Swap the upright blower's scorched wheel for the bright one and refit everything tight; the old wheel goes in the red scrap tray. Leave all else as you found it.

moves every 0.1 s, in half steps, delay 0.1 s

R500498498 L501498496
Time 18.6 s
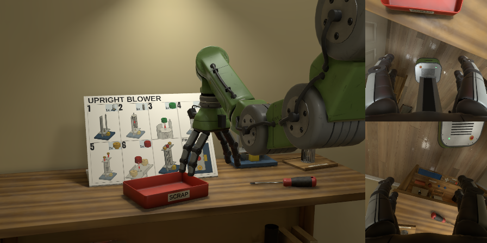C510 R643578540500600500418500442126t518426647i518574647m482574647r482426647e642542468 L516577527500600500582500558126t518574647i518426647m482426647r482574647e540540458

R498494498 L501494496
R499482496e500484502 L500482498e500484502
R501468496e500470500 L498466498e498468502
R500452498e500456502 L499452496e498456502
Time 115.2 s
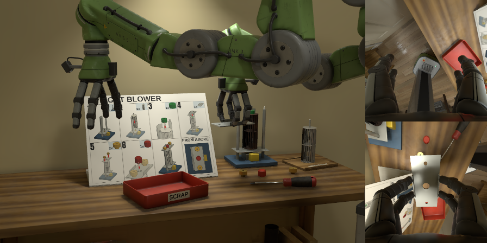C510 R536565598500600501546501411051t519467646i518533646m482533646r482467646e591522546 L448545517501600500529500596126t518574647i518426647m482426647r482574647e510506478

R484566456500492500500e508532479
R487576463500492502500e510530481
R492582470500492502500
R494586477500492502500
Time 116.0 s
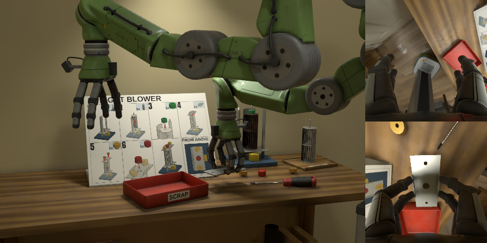C510 R531598587501600500555499417051t519467646i518533646m482533646r482467646e593535541 L448545517501600500529500596126t518574647i518426647m482426647r482574647e510506478

R504538499
R504522499
hold
R502500500
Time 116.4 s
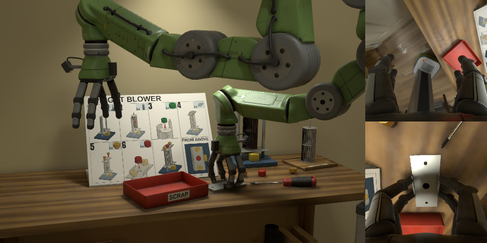C510 R531608586500600500555500417051t519467646i518533646m482533646r482467646e594537541 L448545518501600500529500596126t518574647i518426647m482426647r482574647e510506478

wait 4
R502498500
hold
R502500500
hold
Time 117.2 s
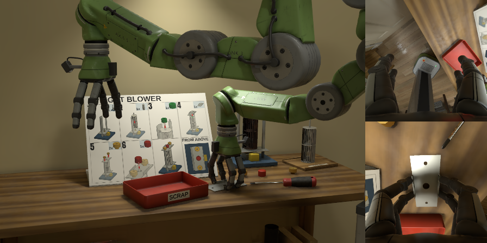C510 R531608587500600500555500417051t519467646i518533646m482533646r482467646e594537541 L448545517501600500529500596126t518574647i518426647m482426647r482574647e510506478

hold
Rt500510498i500486497m500487498r500514497
Rt500503499i500495499m500495499r500505499
Rt500499500i500501500m500501500r500499500
Rt500499500i500501500m500501500r500499500
Rt500498500i500502500m500502500r500498500
R502496498t500498500i500502500m500502500r500498500
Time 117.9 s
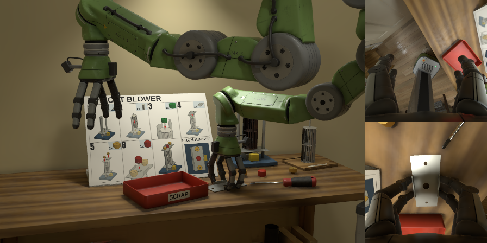C510 R531608587500600500555500417055t519465646i518536646m482535646r482465646e594537541 L448545517501600500529500596126t518574647i518426647m482426647r482574647e509506478

R502482498t500495500i500506500m500506500r500494500
R502464500500502500500t500493500i500507500m500507500r500493500
R503442505500516502500
R502424509497530506500
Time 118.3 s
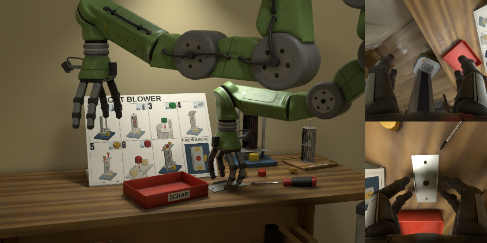C510 R531601587499600500551501414068t519458646i518542646m482542646r482458646e594536541 L448546517501600500529500596126t518574647i518426647m482426647r482574647e510506478

R505414515497542507500
R506410523496550509500
R509414528496554509500
R512418535496556509500
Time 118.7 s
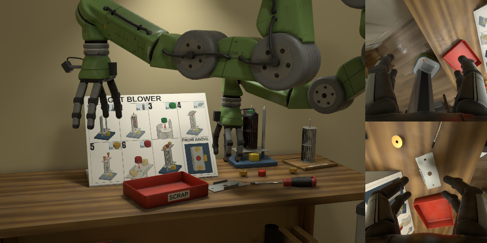C510 R532584591493600499523501403070t519457646i518543646m482543646r482457646e595533541 L448545517501600500529500596126t518574647i518426647m482426647r482574647e510506478

R516424542498558512500
R521428549500560512500
R524432554502564513500
R525436560504566513500
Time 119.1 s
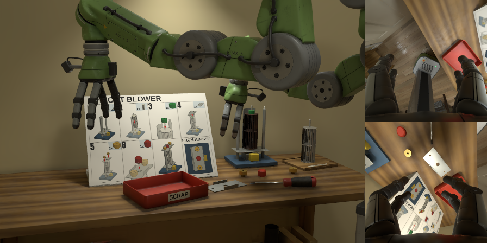C510 R536566603483598505472500404070t519457646i518543646m482543646r482457646e596530545 L448545517501600500529500596126t518574647i518426647m482426647r482574647e509506478

R528440568506568511500
R533446574508570512500
R538454579510572510500
R539460585513576509500
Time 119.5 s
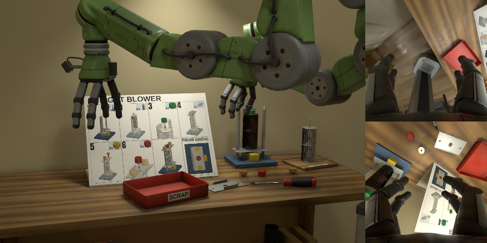C510 R543554619481596521427500432070t519457646i518543646m482543646r482457646e595529550 L448545517501600500529500596126t518574647i518426647m482426647r482574647e510506478

R542466590515578509500e488492528
R545472594517578507500e487490534
R546480599516574503500
R546486599516568501500
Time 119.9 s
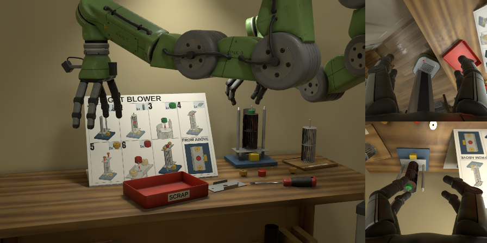C510 R552548638491593537403500477070t519457646i518543646m482543646r482457646e593528555 L448546517501600500529500596126t518574647i518426647m482426647r482574647e510506478

R540492589514554501500
R531498573511540498500
R520506547507526497500
R512512523504514499500
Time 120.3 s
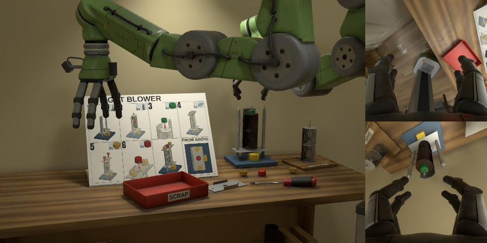C510 R560547656507589544401500515070t519457646i518543646m482543646r482457646e589526566 L448546518501600500529500596126t518574647i518426647m482426647r482574647e510506478

R505508507
hold
hold
R500500498
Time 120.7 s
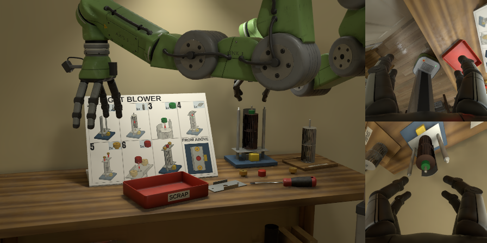C510 R561549658509589545402500519070t519457646i518543646m482543646r482457646e588526568 L448545517501600500529500596126t518574647i518426647m482426647r482574647e510506478

hold
R502500498
R503502496t500503500i500497500m500497500r500503500
R503512496t500509500i500491500m500491500r500509500
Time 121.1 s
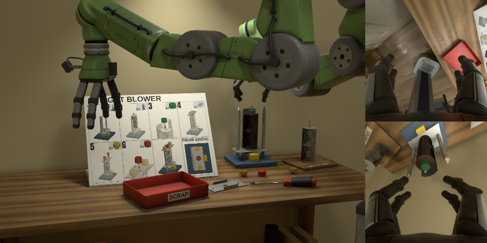C510 R561549658509589545402500519070t519457646i518543646m482543646r482457646e588526568 L448545518501600500529500596126t518574647i518426647m482426647r482574647e510506478

R503526496502500500500t500512500i500488500m500488500r500512500
R503532496t500512500i500488500m500488500r500512500
R500534498t500511500i500488500m500488500r500512500
R500530498t500503499i500495499m500495499r500505499
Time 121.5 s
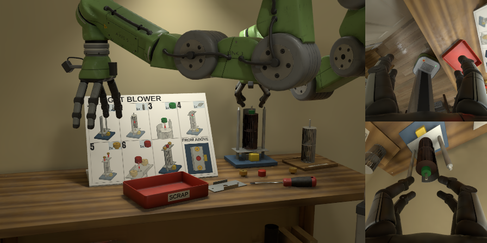C510 R562555658509588546402500519044t519470646i518530646m482530646r482470646e589529566 L448545517501600500529500596126t518574647i518426647m482426647r482574647e510506478

R500522498t500501500i500499500m500499500r500501500
R502510498i500501500m500500501r500500501
R502502498t500506499i500493499m500492499r500508499
Rt500501500i500499500m500499500r500501500
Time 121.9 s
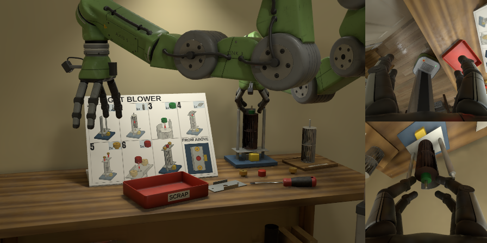C510 R562559658509588546402500519038t519473646i518527646m482527647r482473647e590530565 L448545518501600500529500596126t518574647i518426647m482426647r482574647e510506478

Rt500502500i500498500m500497499r500503499
Rt500506499i500491498m500490498r500510498
Rt500501500i500499500m500498500r500502500
Rt500500501i500501501m500501501r500499501
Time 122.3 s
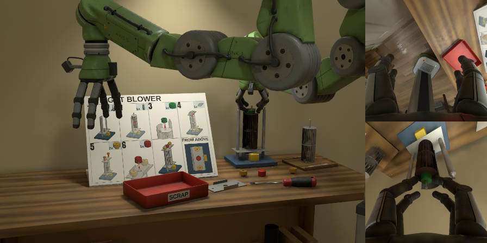C510 R562559658509588546402500519024t519479645i518519645m482518645r482482645e590531565 L448545518501600500529500596126t518574647i518426647m482426647r482574647e510506478

R500498498t500503501i500499502m500499502r500501502
Rt500509501i500493501m500497501r500503501
R499498496t500505500i500496500m500495500r500505500
Rt500501500i500499500
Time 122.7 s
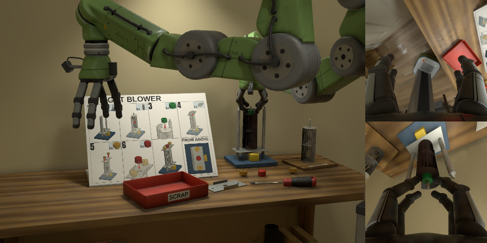C510 R561559658509588546402500519023t519481648i518521647m482518647r482482647e590530565 L448545518501600500529500596126t518574647i518426647m482426647r482574647e510506478

Rt500505497i500492497m500494498r500506498
Rt500510496i500485495m500489496r500511496
R502494498t500513495i500481493m500486494r500514494
R502488498i500482493
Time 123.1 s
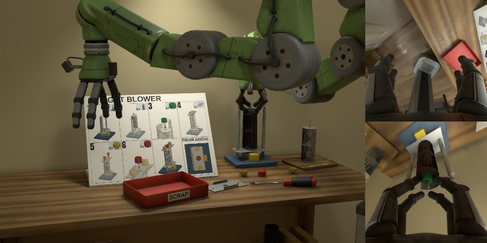C510 R561559658509588546402500519018t519483646i518517646m482507643r482493643e590530565 L448545518501600500529500596126t518574647i518426647m482426647r482574647e510506478

R502484498t500512496i500484494m500493497r500507497
R502482498t500508498i500490497m500498500r500502500
R500486498t500505499i500494499m500502502r500498502
R500494498i500494498m500502501r500498501
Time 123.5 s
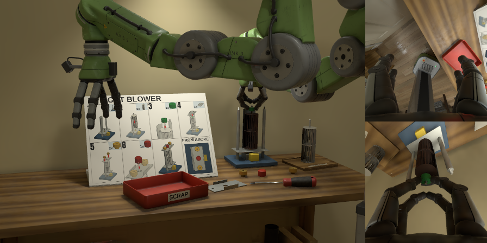C510 R561556658509588546402500519017t519484647i518517646m482507644r482493644e589529566 L448545518501600500529500596126t518574647i518426647m482426647r482574647e510506478

hold
Ri500492497
hold
hold
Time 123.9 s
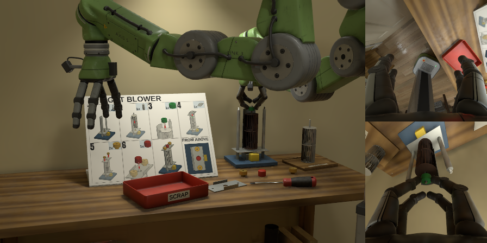C510 R561556658509588546402500519017t519484647i518517646m482508644r482492644e589529566 L448545518501600500529500596126t518574647i518426647m482426647r482574647e510506478

R500484498
R500468498
R503460496
R506462491500502500500
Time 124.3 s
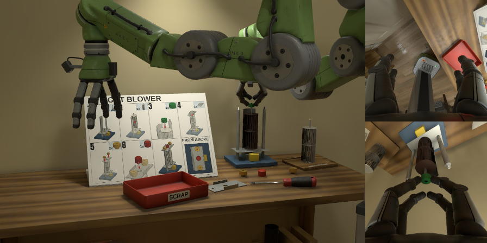C510 R561552658509588546402500519017t519484647i518517646m482508644r482492644e589528567 L448545518501600500529500596126t518574647i518426647m482426647r482574647e510506478

R510476471500506500500
R516492448500510500500
R522508429498514500500t500506498m500499500r500501500
R526520419498518500500t500507497i500490497m500498499r500502499
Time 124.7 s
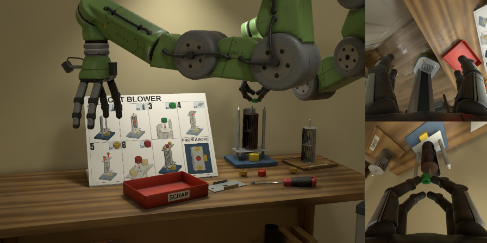C510 R564548650511588546403500524017t519484647i518517646m482508644r482492644e590528563 L448545518501600500529500596126t518574647i518426647m482426647r482574647e510506478

R525534423500518500500t500508496i500489496m500496498r500504498
R523546435500520500500t500509496i500487495m500495498r500505498
R518560447498522498500t500510496i500485494m500494497r500506497
R517572452498524498500t500509497i500487495m500496498r500504498
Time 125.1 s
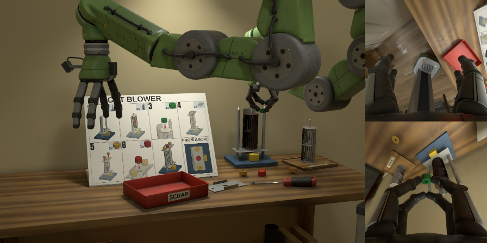C510 R569558633518588543408500540016t519485646i518516646m482506643r482494643e596535548 L448545517501600500529500596126t518574647i518426647m482426647r482574647e509506478

R514586458498524500500t500505499i500492498m500501501r500499501
R513596464498526500500
R510600471500526500500t500507498i500491497m500499500r500501500
R508602479500524500500t500508497i500489496m500497499r500503499
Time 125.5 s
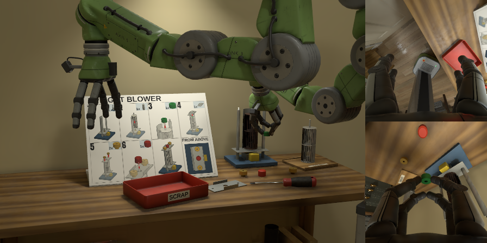C510 R571576626526588539416501554016t519484647i518517646m482507644r482492644e599540543 L448545518501600500529500596126t518574647i518426647m482426647r482574647e509506478

R507602485500522500500t500509496i500487495m500495498r500505498
R504596491500516502500t500510496i500485494m500494497r500506497
R503580494500510502500t500511495i500484493m500493496r500507496
R502560498
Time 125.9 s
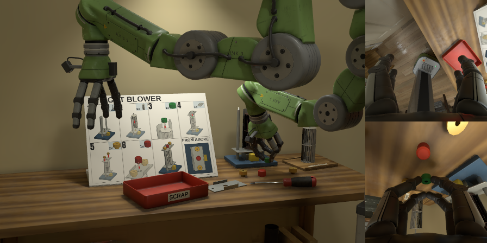C510 R572598623532589534425501566015t519485646i518516646m482506643r482494643e600545541 L448545518501600500529500596126t518574647i518426647m482426647r482574647e509506478

R502538498
R502520498i500484494
R502508498t500509496i500487495m500496498r500504498
Rt500505498i500492497m500501500r500499500
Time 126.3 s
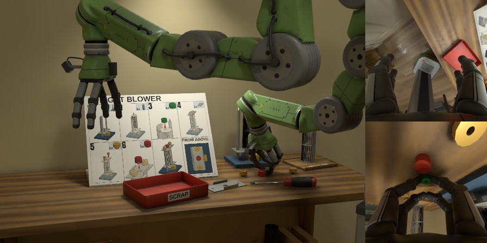C510 R573605623532589534426501567015t519485646i518516646m482506643r482494643e600546541 L448545518501600500529500596126t518574647i518426647m482426647r482574647e510506478

Rt500504498i500494498m500502501r500498501
R500498500m500502501
hold
hold
R502500498502500500500t500503499i500497499
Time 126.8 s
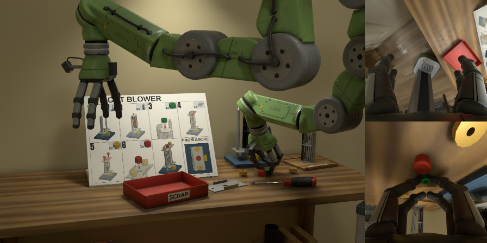C510 R572605624531589534426501567016t519484646i518516646m482508644r482492644e600546541 L448545518501600500529500596126t518574647i518426647m482426647r482574647e509506478

R502500498502498500500t500500501i500499500
Rt500499500i500501500m500501500r500499500
Rt500498500i500502500m500502500r500498500
Rt500498499i500502500m500503500r500497500
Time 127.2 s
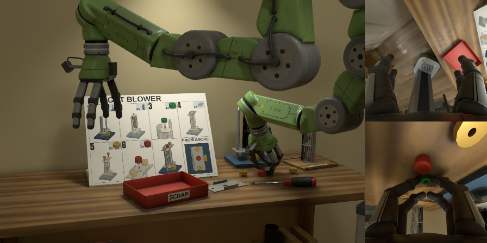C510 R573606624531588535425500566019t519483647i518518646m482509644r482492644e600546541 L448545517501600500529500596126t518574647i518426647m482426647r482574647e510506478

R500496500500502500500t500497500i500503500m500503500r500496500
R500484500t500492500i500508500m500513501r500487501
R502466500t500487500i500513500m500519502r500481502
R502442498495494503500t500483500i500517500m500523502r500477502
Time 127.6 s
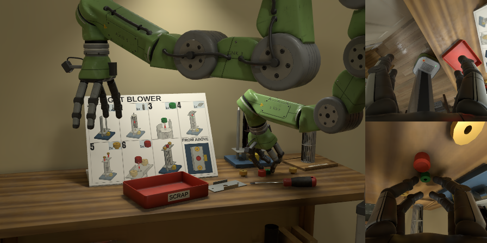C510 R572603624531588535426500567031t519476646i518523646m482517645r482483644e600546541 L448545518501600500529500596126t518574647i518426647m482426647r482574647e509506478

R505418497491486506500i500513500m500518501r500482501
R507392497486478510500t500493500i500508500m500511501r500489501e503472507
R506374501481472513500e496462520
R502374509477470514500e487454538
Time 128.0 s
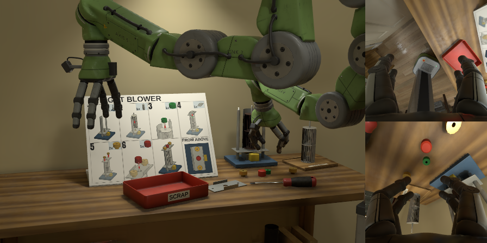C510 R573583623521593531418500557060t519462646i518538647m482537646r482463646e601543541 L448545518501600500529500596126t518574647i518426647m482426647r482574647e510506478

R499384516475468512500m500501500r500499500e482446553
R493396525478470510500e478434563
R488412532478474506500
R484430542481476504500
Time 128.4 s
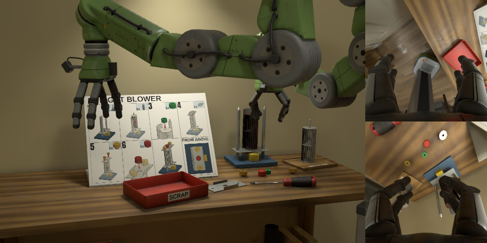C510 R571560627507598519407500537061t519461646i518538647m482539647r482461647e598532550 L448545517501600500529500596126t518574647i518426647m482426647r482574647e510506478

R479448547485478505500e479424565
R473468556485480505500e477432567
R470484561487482504500e473450578
R469492565489484504500e470462580
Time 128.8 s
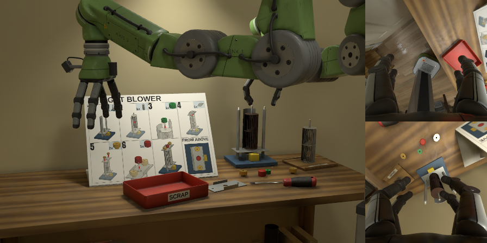C510 R566550639502600506402501521061t519461646i518538647m482539647r482461647e593516565 L448545517501600500529500596126t518574647i518426647m482426647r482574647e510506478

R470496559491486502500e474464570
R478504541493492503500
R490510520498496502500
R499508506
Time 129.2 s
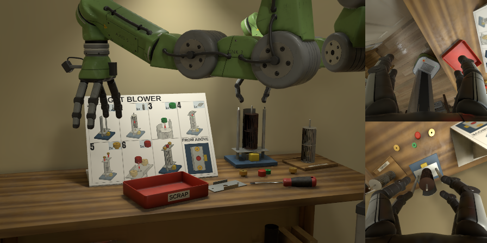C510 R560551650501600498401501513061t519461646i518538647m482539647r482461647e588508580 L448546518501600500529500596126t518574647i518426647m482426647r482574647e510506478

hold
hold
hold
hold
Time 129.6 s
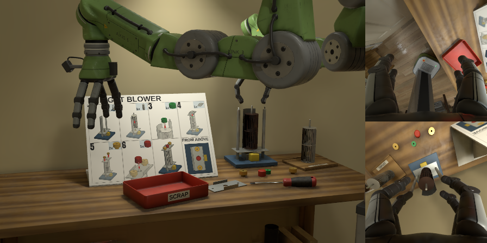C510 R560551650500600499401500512061t519461646i518538647m482539647r482461647e588508581 L448545517501600500529500596126t518574647i518426647m482426647r482574647e510506478

hold
R500514498
R502528498
R503534496
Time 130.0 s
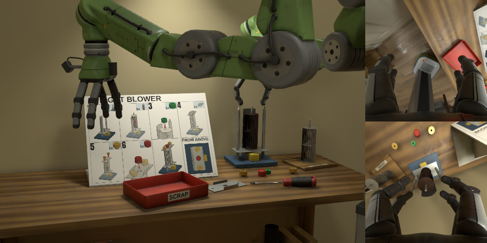C510 R560554650501600499401501512061t519461646i518538647m482539647r482461647e588509581 L448545518501600500529500596126t518574647i518426647m482426647r482574647e510506478

R502534498
R500536498
R500534498
R503530496
